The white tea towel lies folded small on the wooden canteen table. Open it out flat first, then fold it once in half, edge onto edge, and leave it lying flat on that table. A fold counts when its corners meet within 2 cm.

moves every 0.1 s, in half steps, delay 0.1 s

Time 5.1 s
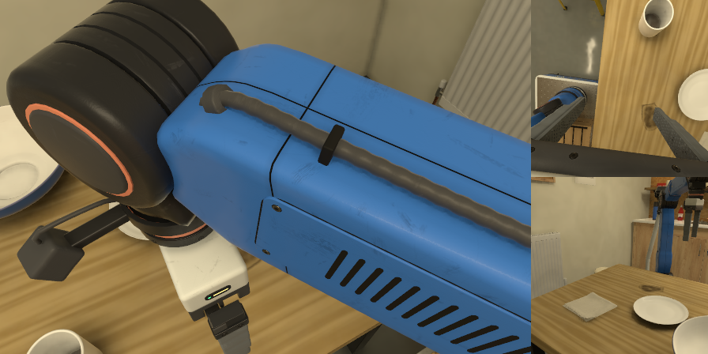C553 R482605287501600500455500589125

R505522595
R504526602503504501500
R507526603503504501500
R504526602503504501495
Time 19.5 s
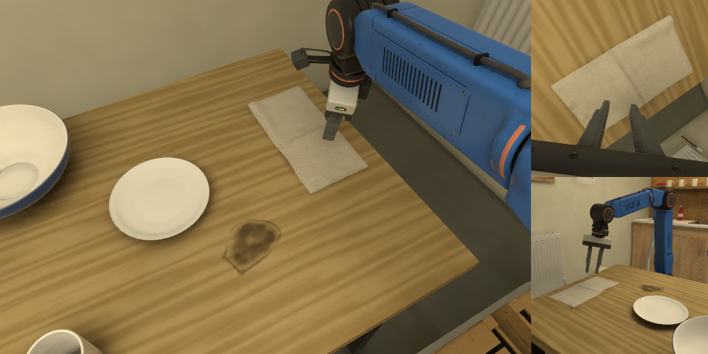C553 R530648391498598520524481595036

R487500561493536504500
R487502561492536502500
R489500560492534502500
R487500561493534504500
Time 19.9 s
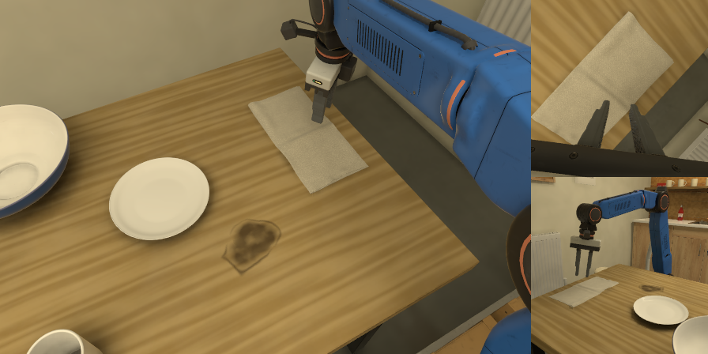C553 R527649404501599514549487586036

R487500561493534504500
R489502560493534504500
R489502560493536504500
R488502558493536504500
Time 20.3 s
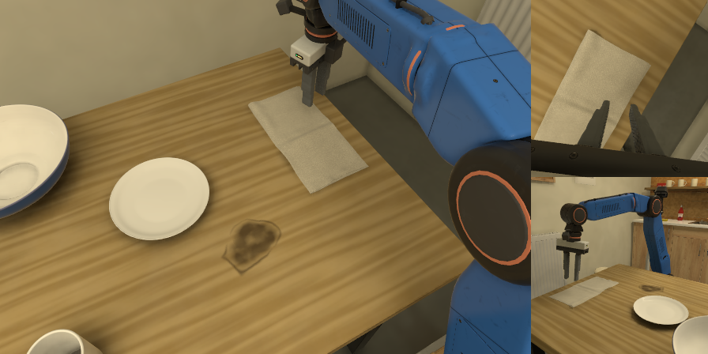C553 R524650417501600508570493571036

R488502558493534504500
R489500556493532504500
R493500547492526502500
R495500534495520503500
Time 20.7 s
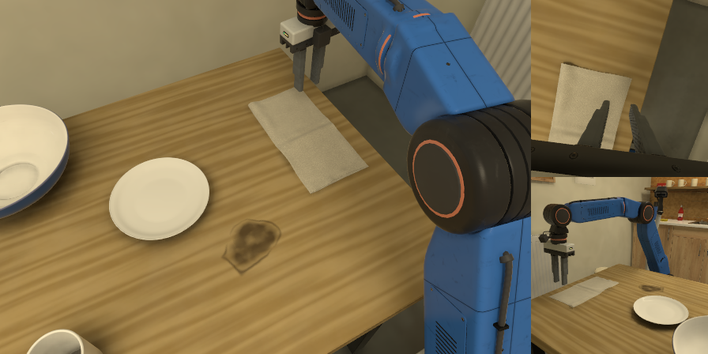C553 R521651430500600502585499552036

R498498517
R500494504500504500500
hold
hold
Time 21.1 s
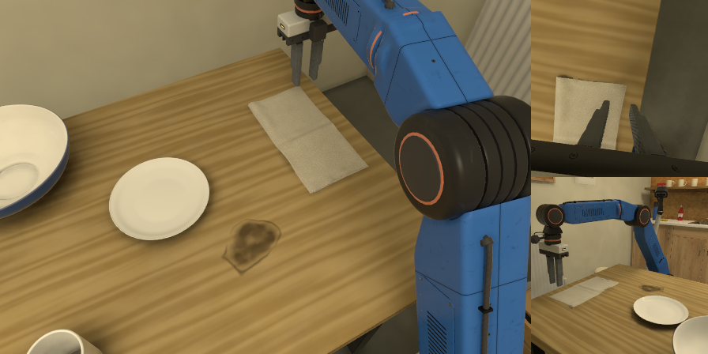C553 R520651433500600500589500546036

R500530500501500502487
R499560503501502502500
R501560502500502500500
R502536499
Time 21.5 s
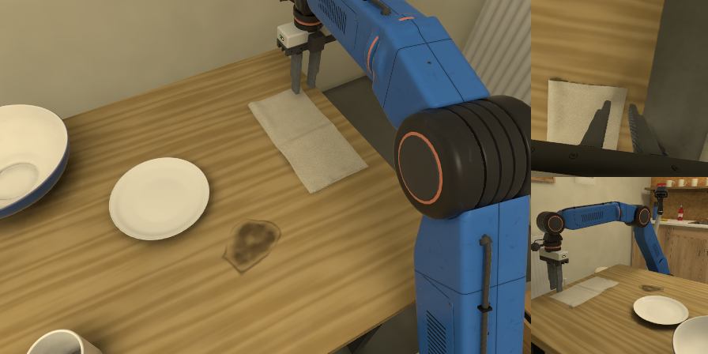C553 R520660434500600500589500545023

R502514499
R502502499
hold
hold
hold
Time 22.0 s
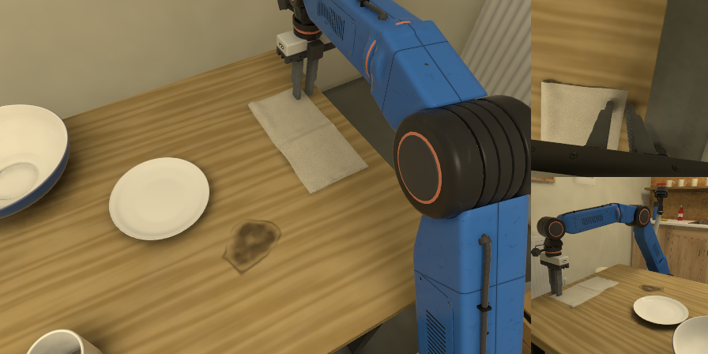C553 R520663433500600500589500545023

hold
R496500497500500500490
R493500495500500500477
R493500495
R495500496
R496500497
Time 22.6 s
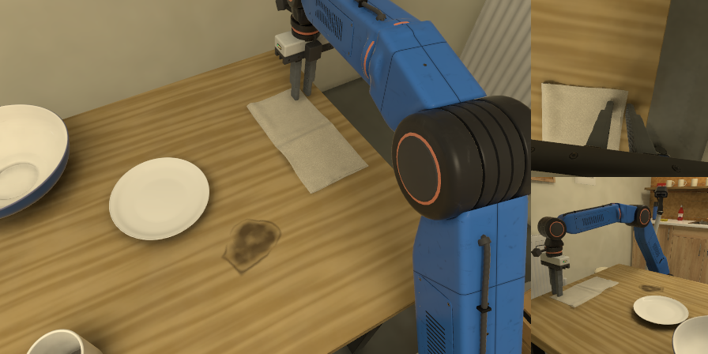C553 R519663433500600500589500545023

hold
R499502498
hold
hold
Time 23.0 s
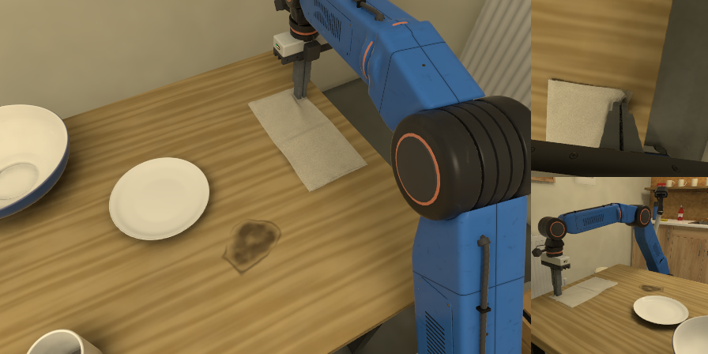C553 R518663433500600500589500545002

hold
R499490498
R498480496
R498472496
R498470496
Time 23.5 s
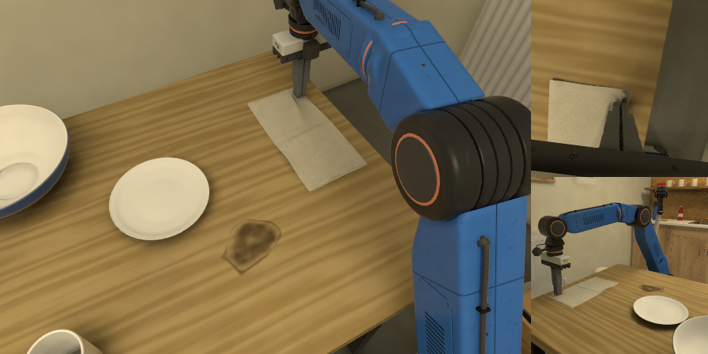C553 R518661432500600500589500545002

R499480498
hold
hold
hold
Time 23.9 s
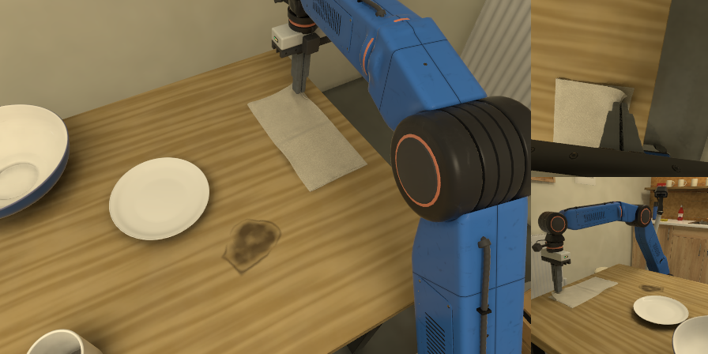C553 R517658432500600500589500545002

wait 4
R496476497
R489456492
R475436486
R461426478
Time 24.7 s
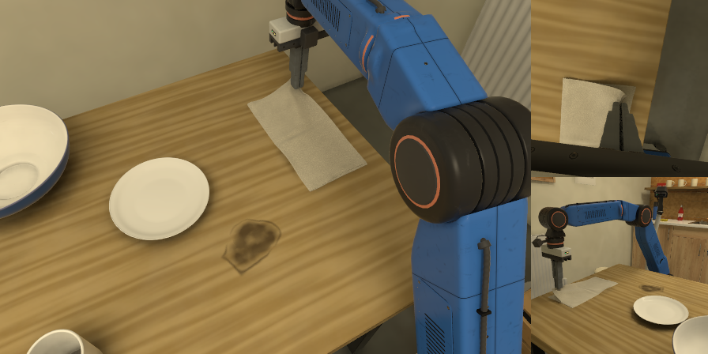C553 R515652431500600500589500545002

R447420472
R435426467
R421440463
R414454457
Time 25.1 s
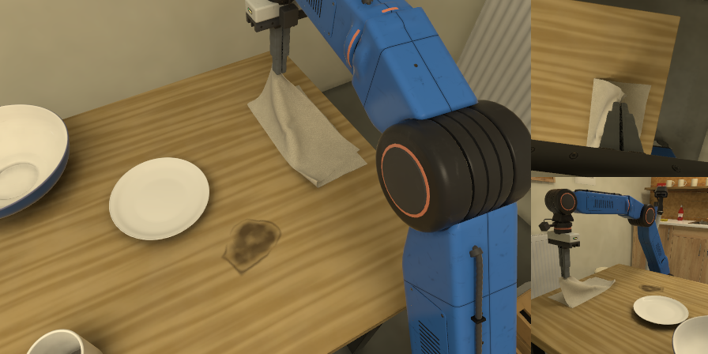C553 R502637425500600501589500545002

R410470455501500497500
R409484453502500495500
R409500456505500488500
R412514458509500484500
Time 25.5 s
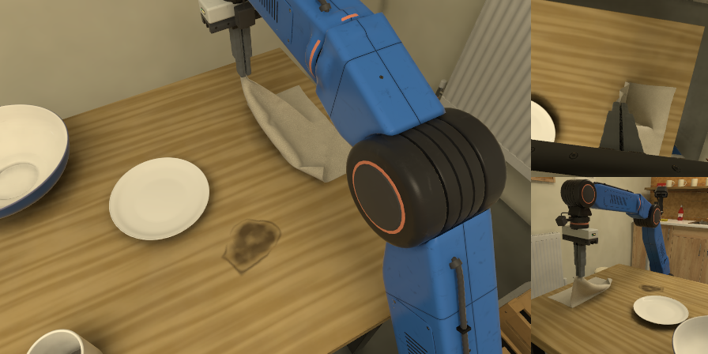C553 R483632415504600502589496545002

R418532460510500481500
R423544462510500481500
R432558466509500479500
R441568470511500478500
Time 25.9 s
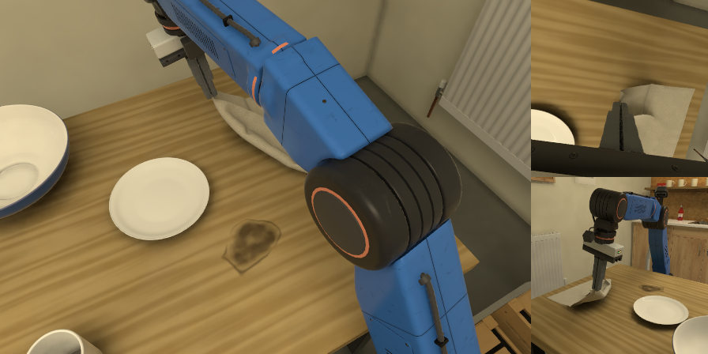C553 R465640407519598509588479544002

R457578478509500484500
R472576485506500490500
R486560491503500496500
R490542494503500496516
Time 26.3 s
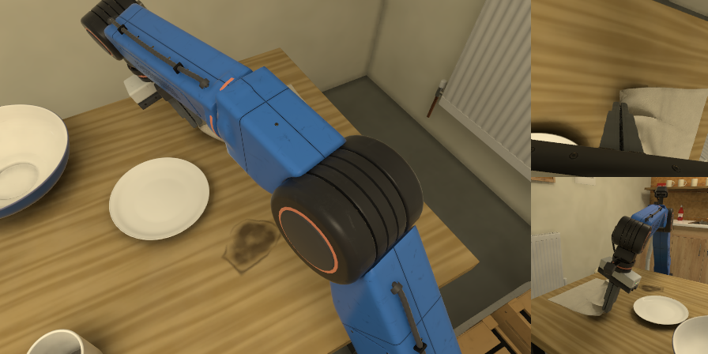C553 R456657403529594515585467542002

R495520496
hold
R502496499
hold
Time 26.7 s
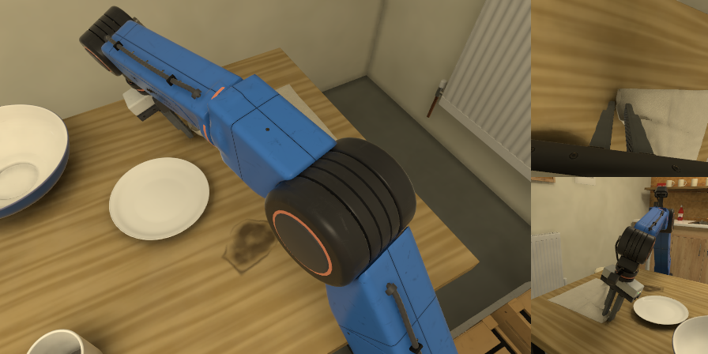C553 R455661402531594516584465542018

hold
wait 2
R496496497
R491496496498500501505
R487496493
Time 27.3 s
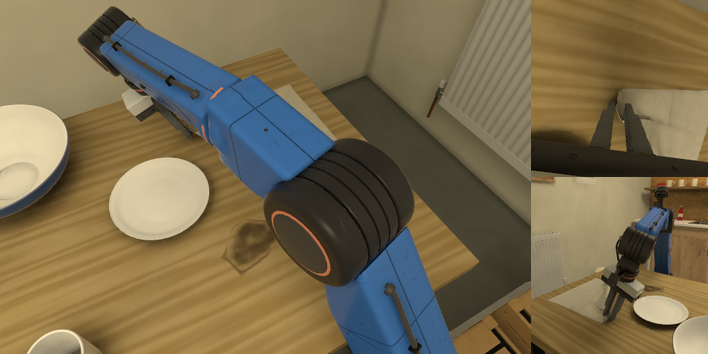C553 R454661402531594515584466542018

R486490491501498502511
R492478493499494503500
R501466497496488502519
R509456500495480503500
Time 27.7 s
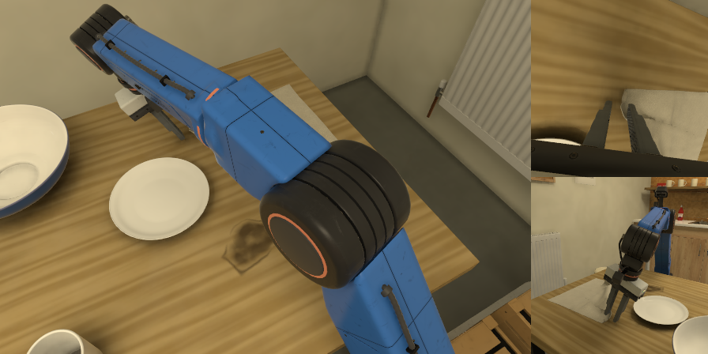C553 R452659401530594515583467545038

R518452500494472506500
R539456502492468506500
R557468506489466506500
R565476506489466506500
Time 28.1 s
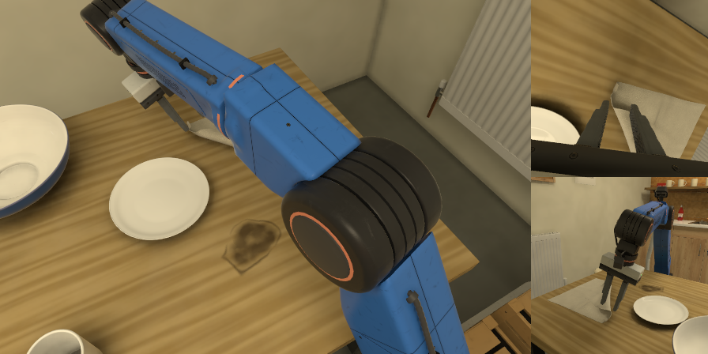C553 R458651401523596516573472563038

R566480506492466506500
R566484506492466506500
R569490506489466506500
R569496506489464506500
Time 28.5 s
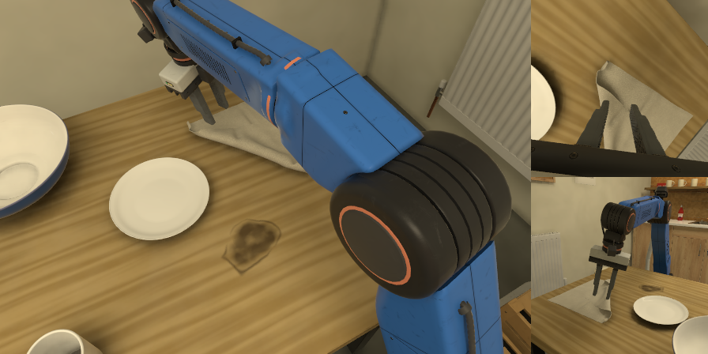C553 R471648402515598514555480581038

R570496504491464505500
R570494504491466505500
R569496506491466505500
R570496508492466506500
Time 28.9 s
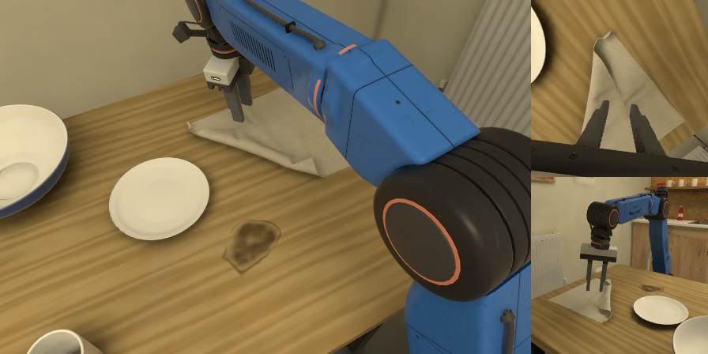C553 R486648404508599509532489594038

R569496506491466505500
R568496505491466505500
R564496505491468505500
R555494505493474504500
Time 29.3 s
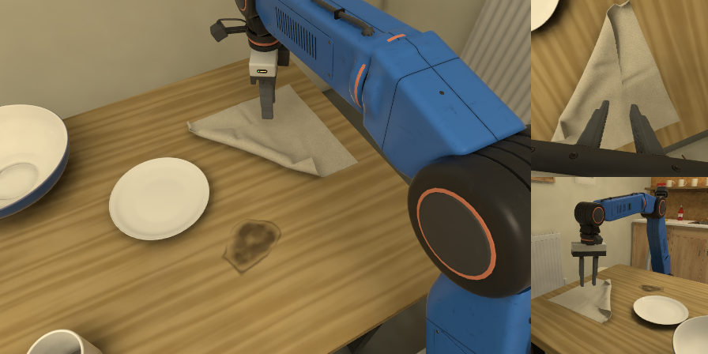C553 R500648405502600504507496600038

R540496503495480503500
R525496500496490502500
hold
hold
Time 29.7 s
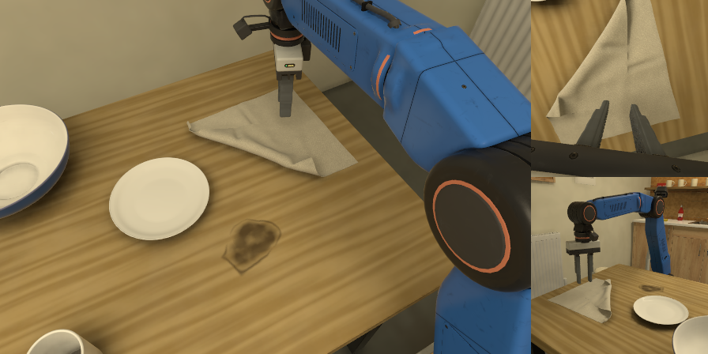C553 R507648406500600500496500600038

hold
R499526507500494500491
R496556514500490500489
R495562512500490500500
R498546505500494500500
